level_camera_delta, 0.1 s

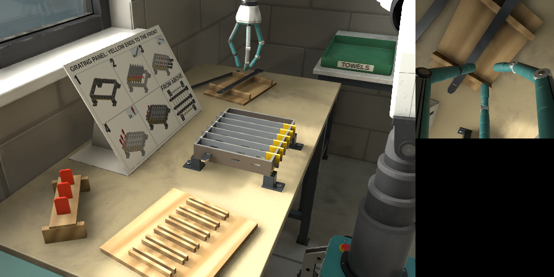R 133 465 1341, -2 100 -5, 86 -1 -52, 35, tips 0 -24 200, 21 12 200, -21 12 200. Base. Camera 569, 0 49 87, 100 0 0

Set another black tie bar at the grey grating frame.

R502504530505507498504t500498500i502501500m498501500 B500500500
